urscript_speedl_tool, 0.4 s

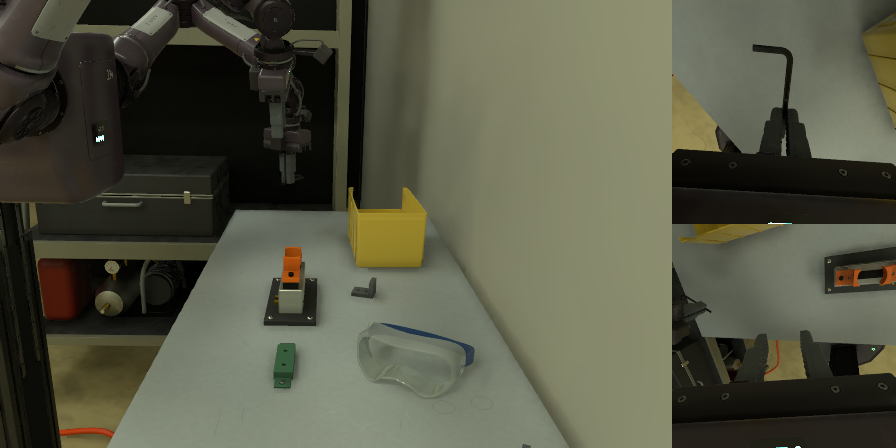R -105 145 1080, 1 94 33, -2 33 -94, 34. L -111 312 1372, 2 100 2, 83 -1 -56, 4. Base. Camera 460, 1 30 95, 100 -2 0

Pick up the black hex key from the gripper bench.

speedl(in_tool([-0.001, -0.025, -0.035, 0.25, 0.01, 0.04]), a=5) # right
rq_move(176) # right
speedl(in_tool([-0.027, 0.025, -0.043, -0.04, 0.05, 0.67]), a=5) # left
rq_move(255) # left
set_base([0.000, 0.000, 0.000])
